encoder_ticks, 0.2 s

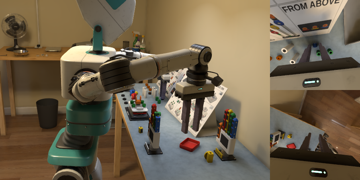R joints 138 57 -123 100 -65 95 100, 430 -331 1118, 0 0 -100, -90 -44 0, 36. L joints 75 67 -82 43 -90 82 -14, 451 656 877, 0 0 -100, 17 -98 0, 36. Torso joints 389. Base. Camera 210 -1227 1553, 2 95 -32, 100 -1 5
3618,2699,648,3181,1312,3131,3188,36,2897,2807,1120,2543,1023,2977,1892,36,389,0,0,2048

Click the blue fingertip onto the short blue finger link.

3618,2699,648,3181,1312,3132,3188,36,2883,2802,1121,2535,1028,2963,1888,36,389,0,0,2048
